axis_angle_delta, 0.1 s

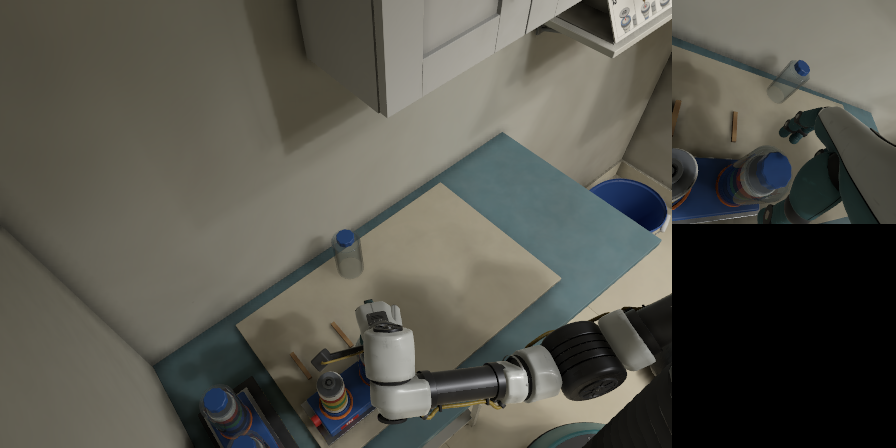R 605 -257 1051, 0 0 -100, 8 -100 0, 82, tips 12 -2 124, 25 95 126, 7 95 125, -10 42 59, -22 41 53. Base. Camera 602 147 1965, 4 -60 -80, -99 9 -12

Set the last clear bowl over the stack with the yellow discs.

position: -1.0 -2.8 2.6; rotation: 0.02 0.04 1.00 1.5; gripper: 8.3; thumb: 0.3 -0.1 0.0; index: -0.1 0.1 0.0; middle: -0.1 0.0 0.0; ring: 0.0 -0.1 0.5; little: 0.0 -0.1 0.3
base: 0.0 0.0 0.0
